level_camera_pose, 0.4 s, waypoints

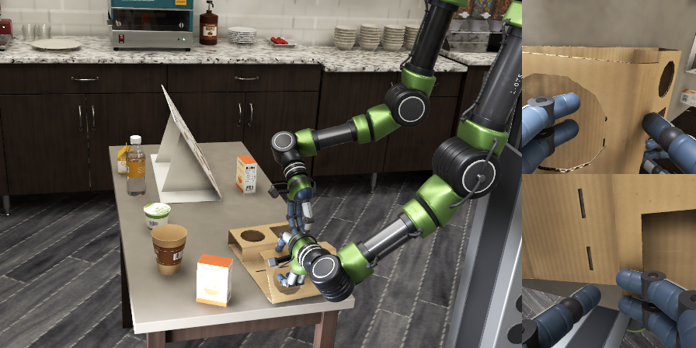R 157 744 1409, 13 94 -32, -36 34 87, 12, tips 0 -15 146, 12 14 146, -12 14 146. L 100 740 1244, -30 64 70, -25 -77 59, 49, tips 0 35 146, 12 -31 146, -12 -31 146. Base. Camera 811, 2 38 92, 100 -6 0
R539686602513594468464534587012t500500500i500500500m500500500 L525685561470564570475423559049t500500500i500500500m500500500 B500500500

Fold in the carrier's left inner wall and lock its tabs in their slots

R540689603513594468464534587047i500533505m500536505 L524686561470564570474423559046t500496500m500500501
